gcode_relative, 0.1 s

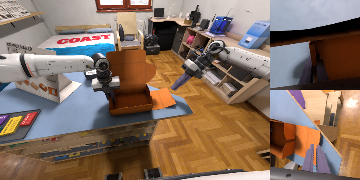R 524 -287 73, -2 50 -87, 3 -86 -50, 8. L 505 95 17, 1 0 -100, 6 -100 0, 9. Base. Head -6 46. Camera 149 -9 469, 69 -7 -72, -10 -99 0

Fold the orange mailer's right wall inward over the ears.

T1 G91 G1 X0.3 Y-5.4 Z-13.3 A3.2 B-0.3 C-3.2 S0.0
T2 G91 G1 X0.0 Y0.0 Z0.0 A0.0 B0.0 C0.0 S7.4
